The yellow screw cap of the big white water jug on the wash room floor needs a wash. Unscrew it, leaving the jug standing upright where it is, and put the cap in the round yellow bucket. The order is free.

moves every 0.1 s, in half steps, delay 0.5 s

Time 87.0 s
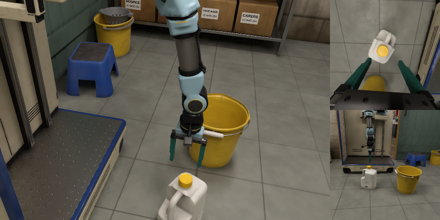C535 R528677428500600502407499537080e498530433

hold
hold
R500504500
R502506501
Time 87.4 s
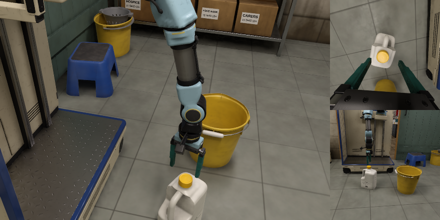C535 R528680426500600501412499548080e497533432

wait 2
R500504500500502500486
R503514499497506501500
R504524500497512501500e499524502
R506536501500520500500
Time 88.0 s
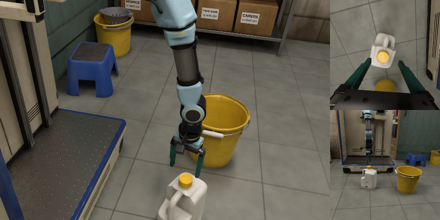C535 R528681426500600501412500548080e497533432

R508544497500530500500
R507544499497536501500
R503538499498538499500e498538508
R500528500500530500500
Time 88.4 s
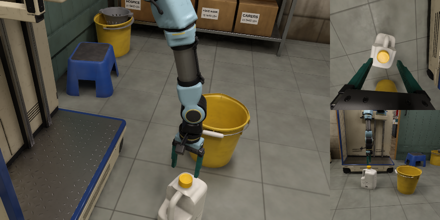C535 R529682426500600500414500551066e498536433

R498520499500520500500
R502512501500510500500
R500508500500504500500
hold
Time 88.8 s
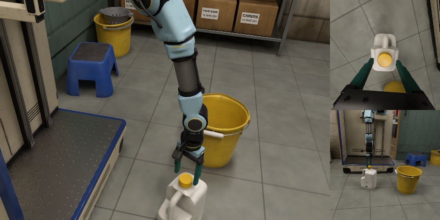C535 R530691426499600500428500569066e497545434

hold
R500502500500500500460
R500502500500500500460
R500502500500500500460
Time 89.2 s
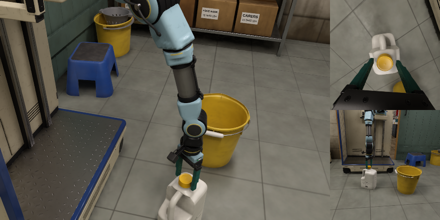C535 R530694426499600500438500578066e497548435

R500502500500500500460
R498502499500500500490
R500502500500500500490
R498504499500500500490
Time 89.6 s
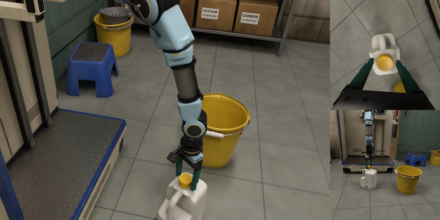C535 R530694426499600500438500579058e497548435

R497512501
R495522502500498500500
R495524502500490500500
R495526502500480500500
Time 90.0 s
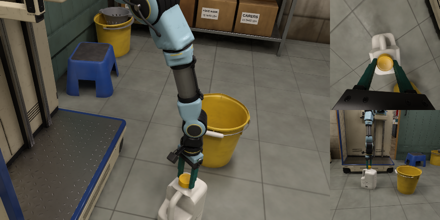C535 R530694426500600500438500579047e497548435

R495526502500464500500
R495526502500448500500
R495526502500430500500
R495526502501416498500
R496524503501404498500
R496524503501396498500e484524488
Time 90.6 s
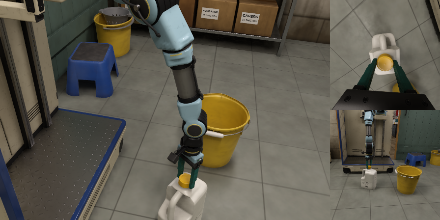C535 R530694426499600500433500574047e496548434

R497522501503392499500e489520495
R499520502503390499500e491518496
R499516502503390499500e495514497
R500514500502392501500e493512497
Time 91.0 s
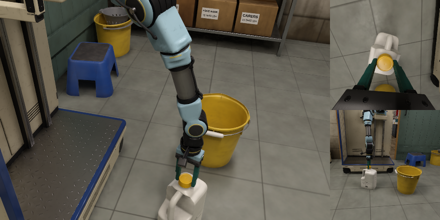C535 R530694426499600499405500530047e493549431

R502510501502392501500e490512493
R502506501502392501500e494506495
R502504501502392501500e498502499
R504502500502392501500e497506496
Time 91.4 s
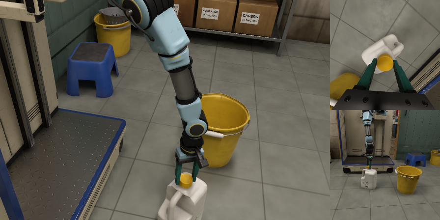C535 R530694426500600499412499452047e493549430

R504502500502390501500e498502499
R504502502502392501500e497506496
R504502502501392503500e494504495
R504502502501392503500e494504495
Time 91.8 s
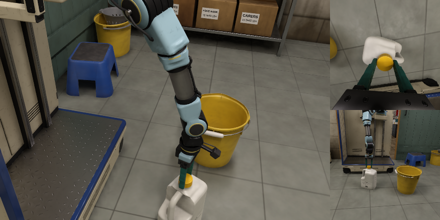C535 R530694426500600499474499404047e493548430

R504500502501392503500e500502500
R504500502501392503500e503500504
R503500504501392503500e500504500
R503500504501392503500e501500503
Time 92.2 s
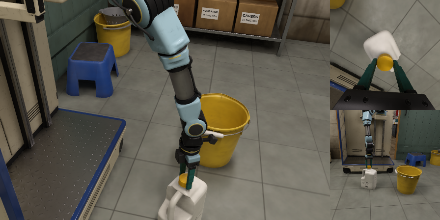C535 R530693425501600499551499414047e492548429

R501500503501392503500e503500504
R501500503499392502500e503496504
R501500503499394502500e502500501
R501500503499400502500e502500501
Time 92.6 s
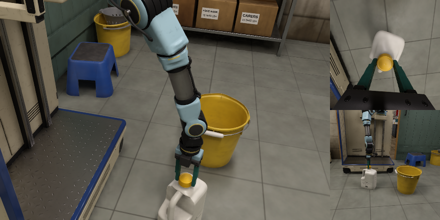C535 R530693425501600500598499478047e492548429

R501500503499422502500
R501502503500448500500
R499498502500474500500
R499492502
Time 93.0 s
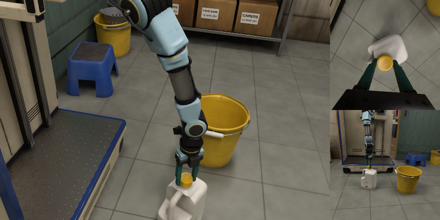C535 R530693425501600500584499555047e492548429

hold
hold
R500504500
hold
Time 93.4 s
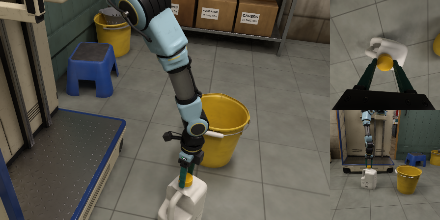C535 R530693426500600499546501589047e491548428

hold
hold
R500486500
R501466503e509458500
R506442516500508500500e519436507
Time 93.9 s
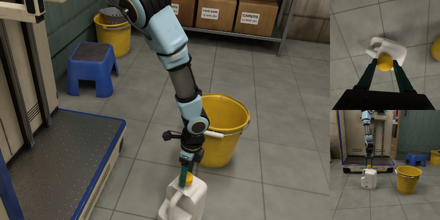C535 R530691426499600499545501589047e491547428

R510432536502518501500e527418522
R522448570502532501500
R535478605499544502500
R540496621499558502500
R540500623500568500500
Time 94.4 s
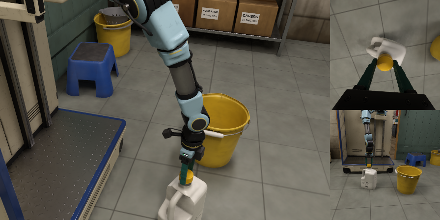C535 R530687426500600499545501589047e492543427

R540502623500572500500
R541502623500572500500e537504599
R540504623500572500500e526510585
R541502623500572500500e520512580
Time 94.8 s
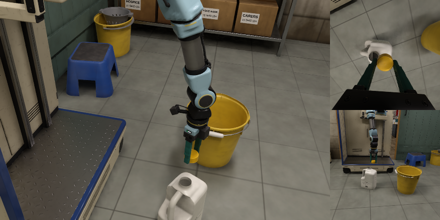C535 R536676444500600500568501573047e505529445

R542502622498572499500e515514580
R541502623498574499500e513518586
R541504623500574500500e506522580
R541504623501572498500e504530577
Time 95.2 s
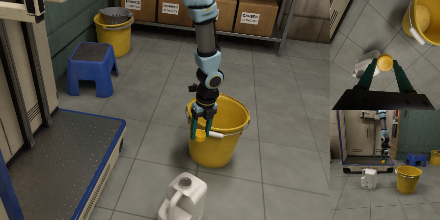C535 R545676471499600500596501527047e514530466

R539506618499572497500e498534570
R537510610498572499500e494546568
R530524591500568500500e489560552
R524538567501562498500e484568543
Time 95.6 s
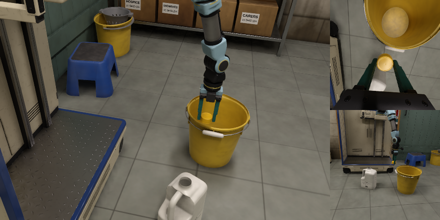C535 R553676495499600499598501479047e516532480

R513542537501546498500e484562524
R506534516501530498500e489544510
R501522503501516498500e495522502
Re500508500
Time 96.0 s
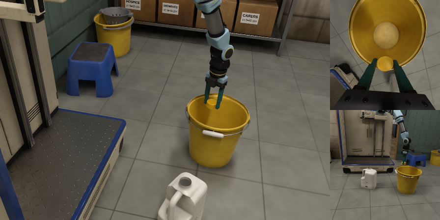C535 R563677524499600499568500427047e515544499

hold
hold
hold
hold
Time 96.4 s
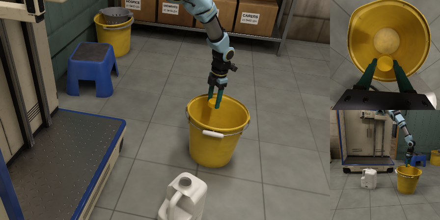C535 R565685531500600500542500409047e513554502

R501502498
hold
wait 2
R500506500
R500512500e500512500
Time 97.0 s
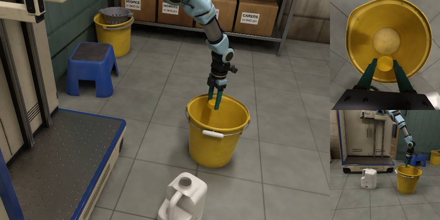C535 R565685530500600500542500409047e513554502

R500520500e500520500
R498530499e500528500
R498540499e499538502
R500548500e496548503
R500544500e497544501
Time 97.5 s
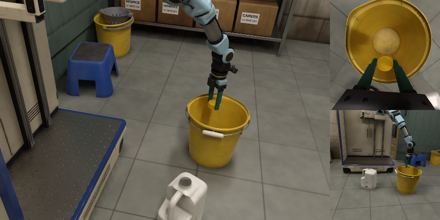C535 R565686530500600500542500409047e513555502

R500534500e503532499
R500538500e502536501
R500542500e499542502
R500536500e500536500
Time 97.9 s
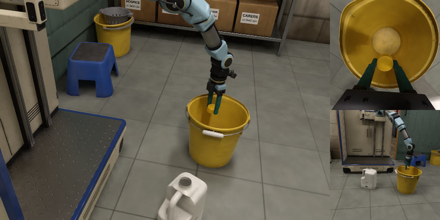C535 R565692530500600500542500409047e512561502

R501534498e500532500
R500534500e502532501
R500536500e502532501
R500536500e502534501
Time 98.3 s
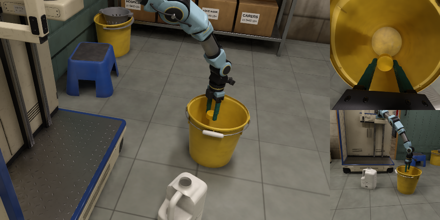C535 R565702530500600500542500409047e512572502

R500536500e501534498
R500536500e501534498
R500538500e500536500
R500540500e499538502
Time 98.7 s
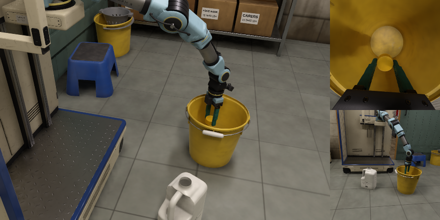C535 R565709530500600500542500409047e512579502

R498538499e502534501
R500538500e500536500
R500536500e500536500
R500534500e500532500
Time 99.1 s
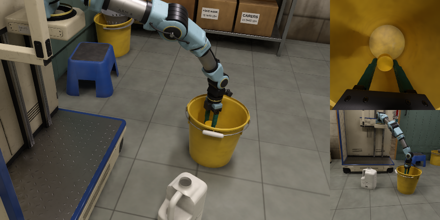C535 R565716530500600500542500409047e512587502

R500534500e502532501
R500536500e502534501
R500538500e500536500
R500536500e500534500
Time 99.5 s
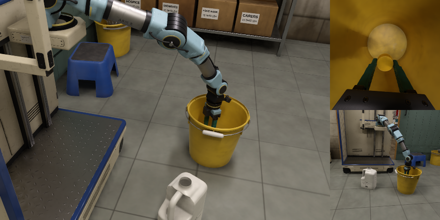C535 R565724530500600500542500409047e512594502

R500534500e502530501
R500536500e502532501
R500540500e500538500
R500538500e500538500
